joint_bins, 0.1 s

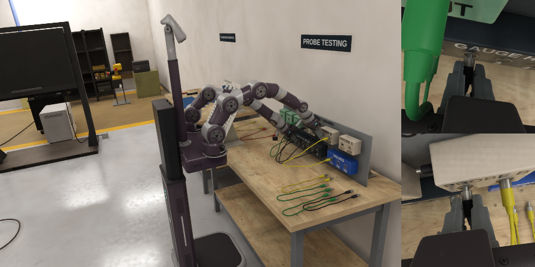R joints 2 32 29 63 3 22 -4, 665 -207 210, 55 0 -84, 0 -100 0, 13. L joints -20 43 49 40 -50 16 65, 664 19 96, 64 0 -77, 0 -100 0, 13. Torso joints 741. Base. Camera -357 -1502 867, 24 90 -35, 95 -29 -10

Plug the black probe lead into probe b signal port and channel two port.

128 128 128 128 128 128 128 0 128 128 127 128 128 128 128 0 128 128 128 128
